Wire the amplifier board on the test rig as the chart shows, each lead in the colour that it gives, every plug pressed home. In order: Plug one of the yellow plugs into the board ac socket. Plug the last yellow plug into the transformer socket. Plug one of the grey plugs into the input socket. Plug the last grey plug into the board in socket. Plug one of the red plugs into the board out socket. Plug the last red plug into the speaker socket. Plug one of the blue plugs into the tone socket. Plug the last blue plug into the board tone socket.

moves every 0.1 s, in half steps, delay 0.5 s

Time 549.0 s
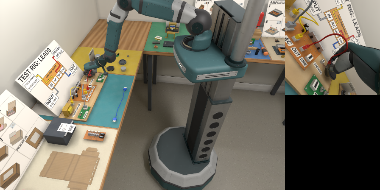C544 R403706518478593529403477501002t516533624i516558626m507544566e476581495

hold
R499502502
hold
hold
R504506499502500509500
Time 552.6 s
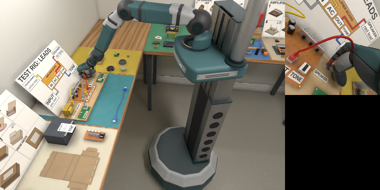C544 R393715521495599513402493517004t516533624i516560625m506544567e474594496

R499504502t500505500i500496500
R500506500t500501500i500499500
R502506501t501509497i502491497m500500499
R502508501t502518494i503482494m500500497
R501512502t503524490i504477490
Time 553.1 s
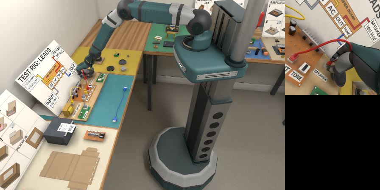C544 R393714521502599511401500517007t515531624i516563625m506543574e474593496

R499518502m500500497
R500522500m500500497
R501526498t502522491m500500497
R501532498m500500497
hold
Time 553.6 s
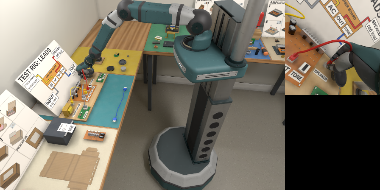C544 R393715521502599511401500517001t515536624i516560625m506544573e474594496

Rm500500497
R501512498
R499506496m500500497
R499506496
hold
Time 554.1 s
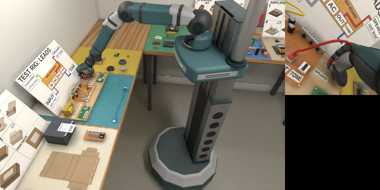C544 R393716522502599511401500517000t515536624i519558625m506544568e474597497

Rm500501499
hold
Rt503523491m500501499
R499504498t502516494i499485494m500500502
R499502498t501503499i497497499m500499507
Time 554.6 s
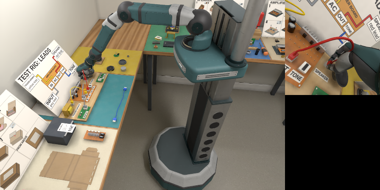C544 R393717522502599511401500517000t514535624i520558625m506544564e474596497

R499492498500500500500t501494500i497507500m500500508
R500474500t501493500i498509501m500499507
R501444502t502493500i499509501m500501503
R503424505i499504501m500500502
R505424505t500499500m500500502
R507436504499502498500i500499500
R508440502
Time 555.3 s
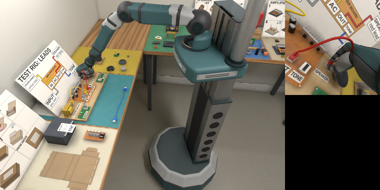C544 R393716521502599511401500517003t514533624i516560625m507544569e474596496

R510438501
R524424496500500500500
R541414493t500499501i500501500
R571432485500502500500
R594464477t500498500
